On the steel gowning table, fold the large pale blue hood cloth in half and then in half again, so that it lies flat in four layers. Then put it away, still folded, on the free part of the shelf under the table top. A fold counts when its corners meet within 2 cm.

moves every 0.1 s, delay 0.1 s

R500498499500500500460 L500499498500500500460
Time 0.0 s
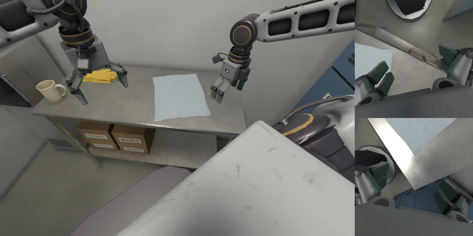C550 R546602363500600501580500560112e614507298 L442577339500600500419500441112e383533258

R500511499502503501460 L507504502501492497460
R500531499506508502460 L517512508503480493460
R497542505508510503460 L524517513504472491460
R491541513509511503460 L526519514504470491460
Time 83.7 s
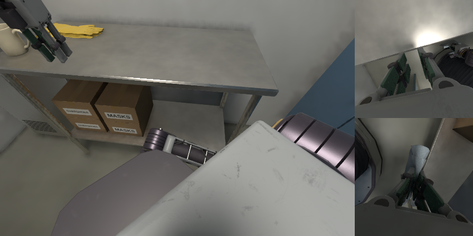C550 R482667332504595530514470594007e574635290 L407557361503599515599500485031e386541262

R507504552513500498500
R507504552514500498500
R507504552514500499500
R507504552513500499500
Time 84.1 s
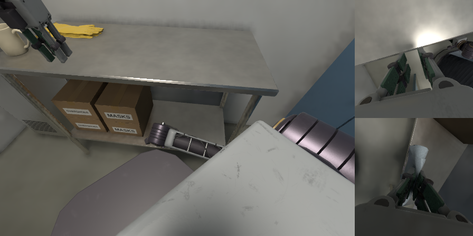C550 R485669355507588548512452587007e576632297 L407557361503599515599500485031e386541262

R507504551510500499500
R507504551507500500500
R506504551505500500500
R507503551504500500500
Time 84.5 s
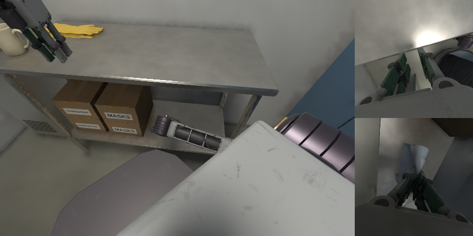C550 R488672376508581558512441580007e577630304 L407557361503599515599500485031e386541262

R507503551504500500500
R507503551504500500500
R507503551504499500500
R507503550504499500500
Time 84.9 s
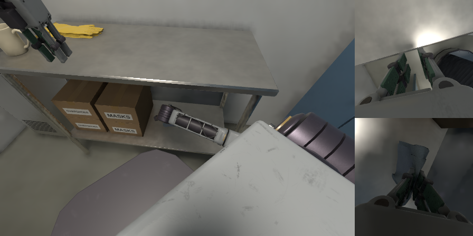C550 R491674398509578562511437577007e574627311 L407557361503599515599500485031e385541262

R507504550504500500500
R506505546503500500500
R503509527498500501500
R500513504491500502500
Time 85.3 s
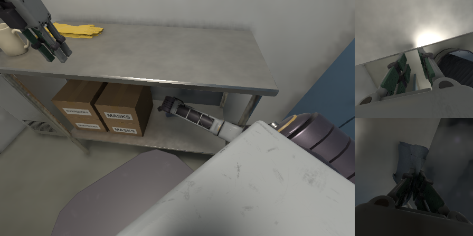C550 R494678419510576565511435575007e568625318 L407557361503599515599500485031e385541262

R498517483487500502500
R497518472484500502500
R496519468483500502500
R496518470483500503500
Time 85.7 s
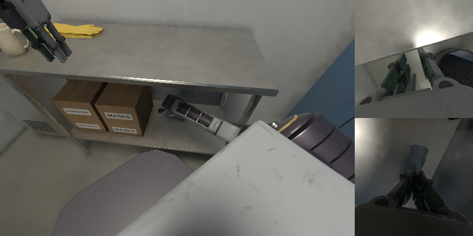C550 R493686411507588548513452587007e566625319 L407557361503599515599500485031e385541262

R496518471482500503500
R497517472482500502500
R496516473482500502500
R496517475483500502500
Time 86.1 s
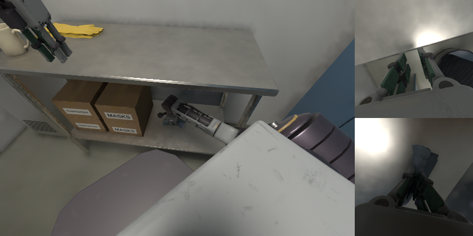C550 R491694399503597524514476596007e564627317 L407557361503599515599500485031e385541262

R497516479486500502500
R498515482490500501500
R498514484492500501500
R499513485493500501500
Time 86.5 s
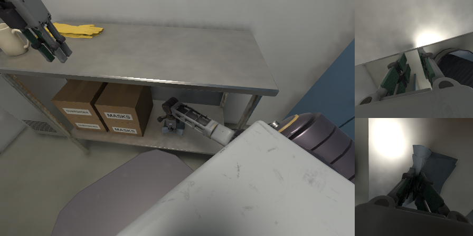C550 R490702390501600505514495599007e560628317 L407557361503599515599500485031e385541262

R500507491
R500502496
R499499499500500500500
hold
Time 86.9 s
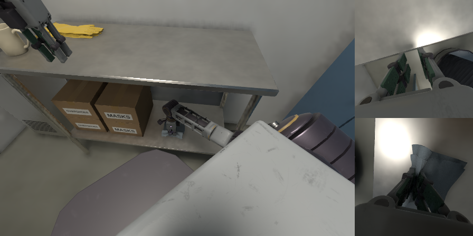C550 R490705388500600500514500599007e559629316 L407557361503599515599500485031e385541262

R500498500
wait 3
R500499499
R500500499
R500502499
R500502500
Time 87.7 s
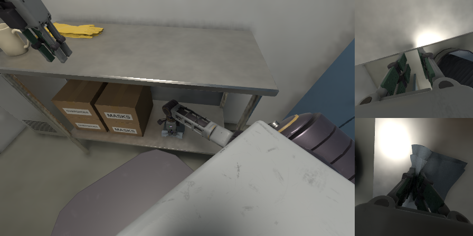C550 R490706388500600500514500599007e558629316 L407557361503599515599500485031e385541262

hold
R501501499
hold
hold
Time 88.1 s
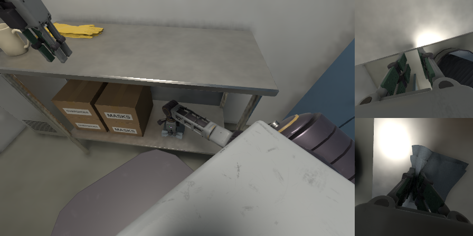C550 R489706388500600500514500599007e558629316 L407557361503599515599500485031e386541262

hold
hold
R501501499
hold
R501502499
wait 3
R501501499500500500513
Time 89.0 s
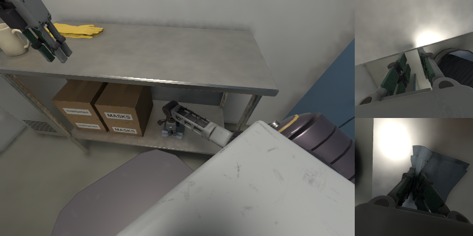C550 R489707388500600500514500599007e558629316 L407557361503599515599500485031e386541262

hold
hold
R500499500
R500500500500500500515
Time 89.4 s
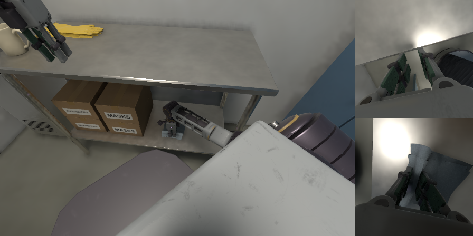C550 R490707388499600500514500599020e558629316 L407557361503599515599500485031e386541262

hold
R500501499
hold
R501501499500500499515
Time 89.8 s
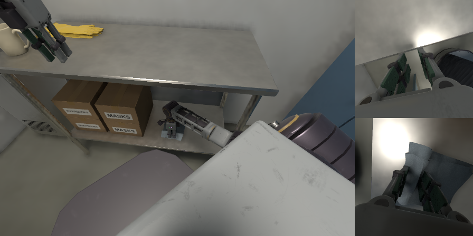C550 R489707388499600500514500599035e558629316 L407557361503599515599500485031e385541262

hold
R501502499
hold
R501501499500500500515
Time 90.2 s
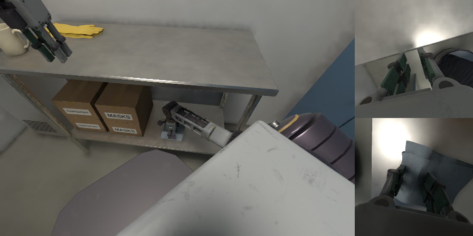C550 R489708388500600500514500599050e558629316 L407557361503599515599500485031e386541262

hold
hold
R500500500
R500501500499500500510
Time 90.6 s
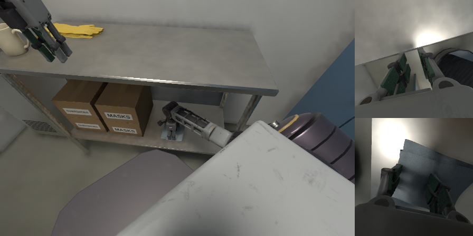C550 R489708388500600500514500599065e558629316 L407557361503599515599500485031e386541262

hold
hold
R501500499
hold
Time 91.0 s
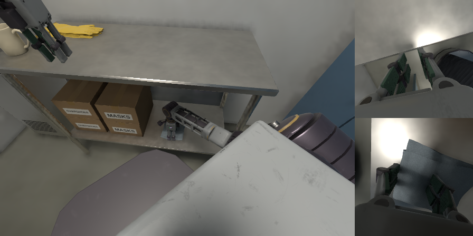C550 R489708388500600500514500599075e557629316 L407557361503599515599500485031e386541262

hold
R501482500500501500500
R502464500
R502454501
R501457499
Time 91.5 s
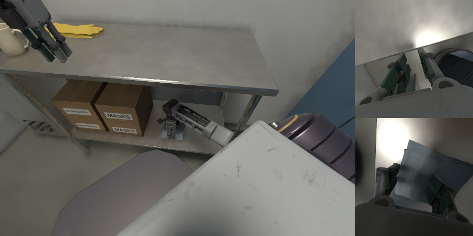C550 R490701388500600500515500599075e560629316 L407557361503599515599499485031e386541262

R500472500
R500489500
hold
hold
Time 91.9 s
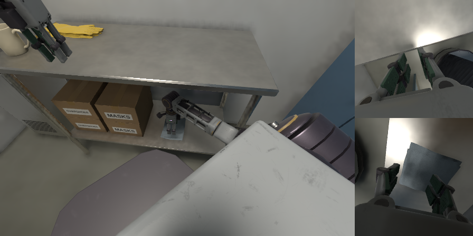C550 R490690388500600500515500599075e563627317 L407557361503599515599500485031e385541262

hold
hold
R500497500
hold
hold
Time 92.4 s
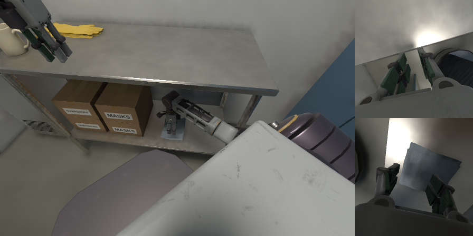C550 R490690388500600500515500599075e563627317 L407557361503599515599500485031e385541262

hold
R506499511507500499460
R513501523515500498460
R516502528518500497460
R516502528517500497460
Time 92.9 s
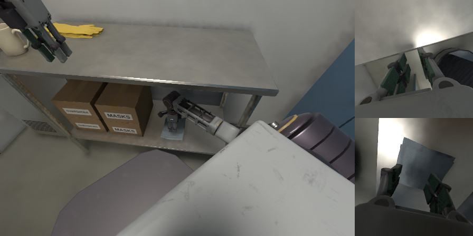C550 R493690393501599510515490598057e565627317 L407557361503599515599500485031e385541262

R516501528518500498476
R516501528518500498500
R516501527518500498500
R515501527518500498500
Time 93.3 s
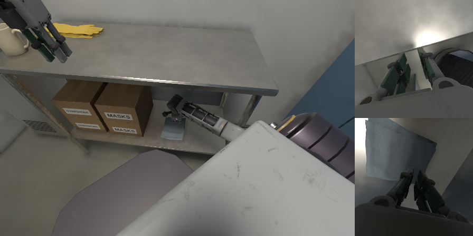C550 R500692405506594535514465593013e570625317 L407557361503599515599500485031e385541262

R514504524517500498500
R512507519514500498500
R507510512508500498500
R504511506504500499500
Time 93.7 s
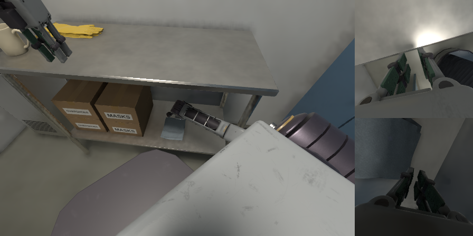C550 R506694415508583555512444582013e573625315 L407557361503599515599500485031e385541262

R501512503
R501513500
R500513500
R500512500
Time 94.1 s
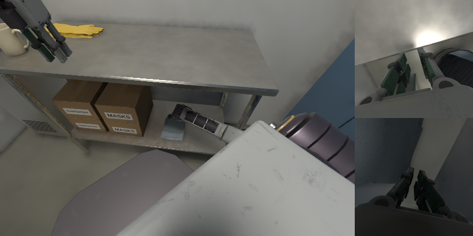C550 R507700417509581558512441580013e570626315 L407557361503599515599500485031e385541262

R500506500
hold
R500498499
hold
hold
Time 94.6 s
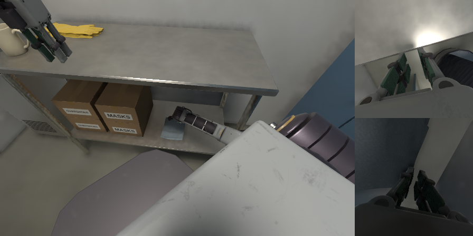C550 R507704417509581558512441580013e569627315 L407557361503599515599500485031e385541262

R500499500
R500500500
R500500499
R500500499
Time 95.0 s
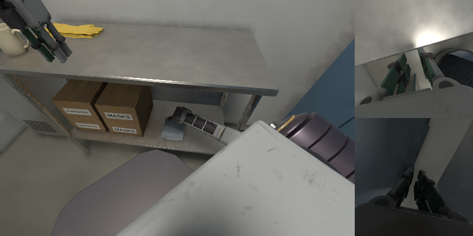C550 R507705418509581558512441580013e569627315 L407557361503599515599500485031e385541262

R500500499
R500500500
R500501500
R500500499
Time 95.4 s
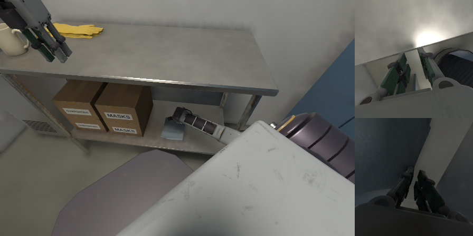C550 R507705418509581558512441580013e568627315 L407557361503599515599500485031e385541262

hold
hold
hold
R500487499
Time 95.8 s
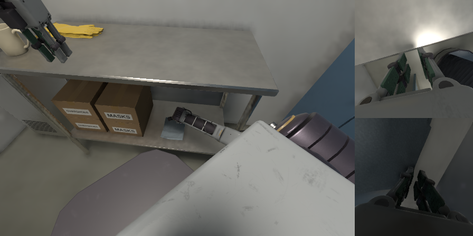C550 R507705418509581558512441580013e568627315 L407557361503599515599500485031e385541262

R500475497499500500540
R498469493498499501540
R495472485495499501540
R491476475491500501540 L500498498
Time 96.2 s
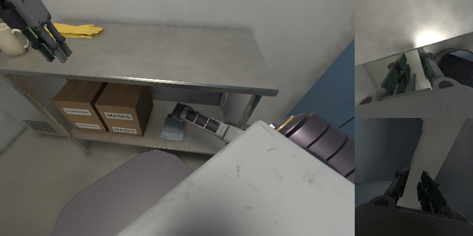C550 R506696415508582556512443582039e572626315 L407557361503599515599500485031e385541262

R486479465487500502526
R484482459485500502500
R484483459485501501500
R483483459485501501500
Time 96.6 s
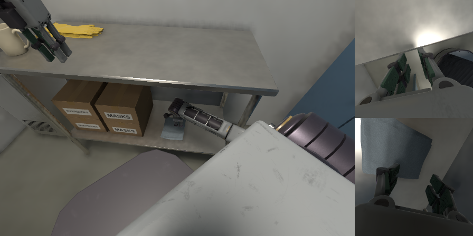C550 R500688401505591540513459590075e575625314 L407557361503599515599499485031e385541262

R483483458485500502500
R484482458485500502500
R485483461486500501500
R490489476491500501500
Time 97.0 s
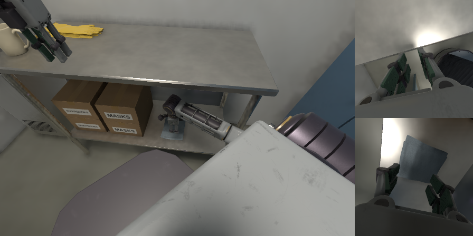C550 R493681383503598520514479597075e574627312 L407557361503599515599500485031e385541262

R496496491
hold
R500498499499500500500
hold
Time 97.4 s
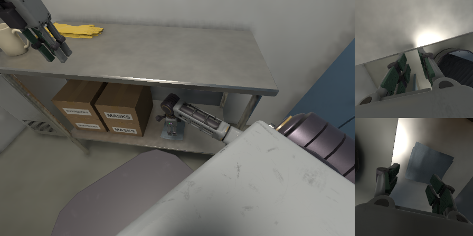C550 R491680379502599515514485598075e572627312 L407557361503599515599500485031e385541262

hold
R488493481
R477487463499500500500
R473484454498500499500
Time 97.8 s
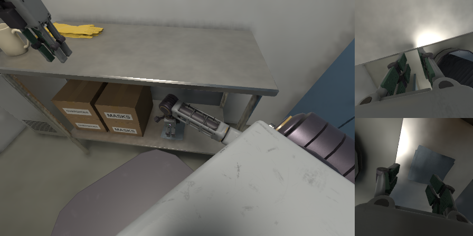C550 R488678374501599514514486598075e572628311 L407557361503599515599500485031e385541262

R473484454
R472484455499500500500
R473484455498500500500
R473484455498501500500
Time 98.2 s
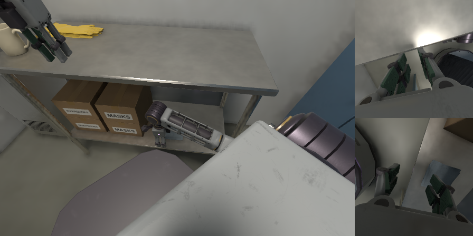C550 R476672355502599512514488598075e567632307 L407557361503599515599499485031e385541262

R475485458498501500500
R484490474
R494496491
hold
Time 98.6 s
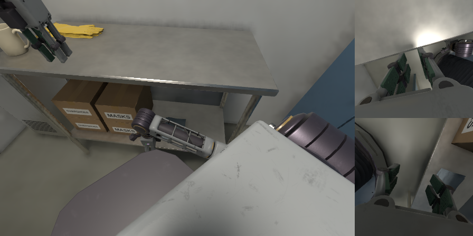C550 R468667341502599510515490598075e559635304 L407557361503599515599499485031e386541262

hold
hold
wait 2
R501500500
hold
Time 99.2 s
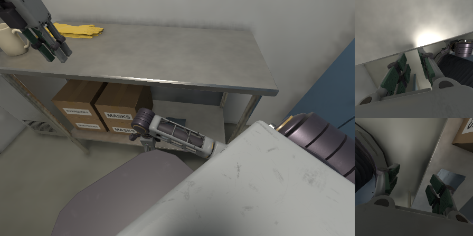C550 R468667341502600510515490598075e559635304 L407557361503599515599500485031e386541262

hold
R500498499
hold
hold
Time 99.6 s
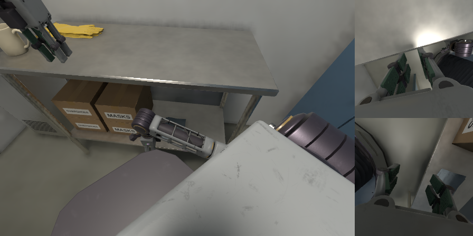C550 R468668341502600510515490598075e559635304 L407557361503599515599500485031e386541262

hold
hold
hold
hold
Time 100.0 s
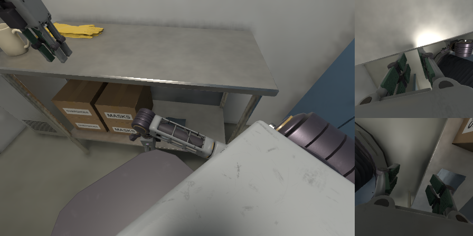C550 R468668341502600510515490598075e559635304 L407557361503599515599500485031e386541262

done
